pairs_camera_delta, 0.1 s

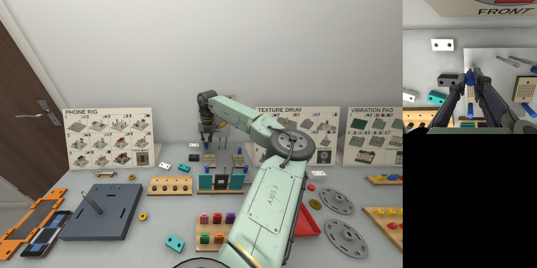R 26 50 735, 0 81 59, 100 1 -1, 15. Base. Head 0 36. Camera 558, 0 -81 -59

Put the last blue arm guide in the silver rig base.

position x=+0 y=+11 z=+6 grip=-7 | head pan=+0.1 tilt=+0.0
